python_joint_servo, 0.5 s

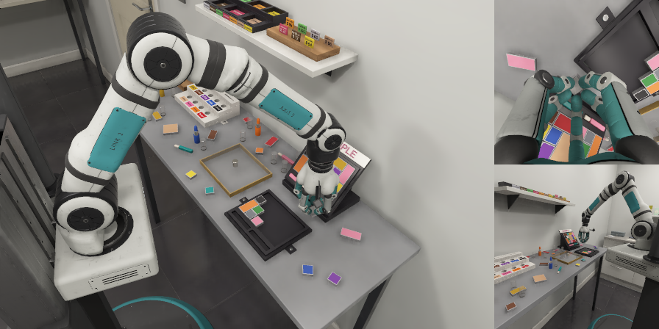R joints 4 27 103 0 49 -101, 593 -36 83, 2 0 -100, -12 99 0, 17, tips 0 -18 145, 18 -6 146, 8 13 145, -10 13 145, -15 -5 146. Torso joints 662. Base. Camera 198 -593 826, 25 70 -67, 94 -34 0
arm.servo_j([0.071, 0.469, 1.803, 0.006, 0.851, -1.763])
arm.gripper.move(0.017)
arm.move_thumb(0.000, -0.018, 0.145)
arm.move_index(0.018, -0.006, 0.146)
arm.move_middle(0.008, 0.013, 0.145)
arm.move_ring(-0.010, 0.013, 0.145)
arm.move_little(-0.015, -0.005, 0.146)
torso.move(0.662)
base.move(0.000, 0.000, 0.000)

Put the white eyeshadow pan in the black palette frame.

arm.servo_j([-0.095, 0.352, 2.059, -0.001, 0.731, -1.726])
arm.gripper.move(0.003)
arm.move_thumb(0.000, -0.016, 0.144)
arm.move_index(0.010, -0.004, 0.143)
arm.move_middle(0.007, 0.009, 0.142)
arm.move_ring(-0.007, 0.009, 0.143)
arm.move_little(-0.008, -0.003, 0.143)
